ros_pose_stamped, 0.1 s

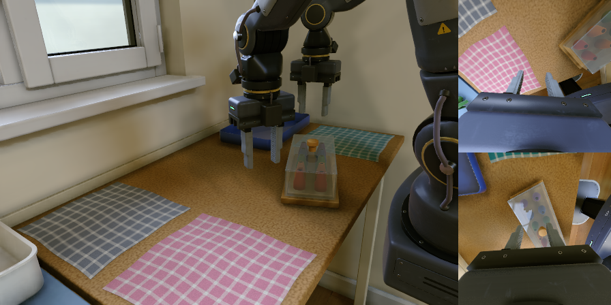R 431 -69 176, 0 -1 -100, -99 -14 1, 49. L 379 209 149, 0 -1 -100, -42 -91 1, 46. Base. Camera 24 669 397, 64 -67 -37, -73 -68 -4
right_pose: {position: {x: 0.4310, y: -0.0688, z: 0.1759}, orientation: {x: 0.754, y: -0.657, z: 0.000, w: 0.004}}
right_gripper: {position: 0.0486}
left_pose: {position: {x: 0.3791, y: 0.2095, z: 0.1486}, orientation: {x: 0.977, y: -0.215, z: 0.001, w: 0.003}}
left_gripper: {position: 0.0460}
base: {forward: 0.0000, left: 0.0000, turn_left: 0.000}

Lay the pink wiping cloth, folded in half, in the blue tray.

right_pose: {position: {x: 0.4296, y: -0.0279, z: 0.1742}, orientation: {x: 0.754, y: -0.657, z: 0.000, w: 0.000}}
right_gripper: {position: 0.0456}
left_pose: {position: {x: 0.3756, y: 0.2421, z: 0.1468}, orientation: {x: 0.960, y: -0.278, z: 0.002, w: 0.000}}
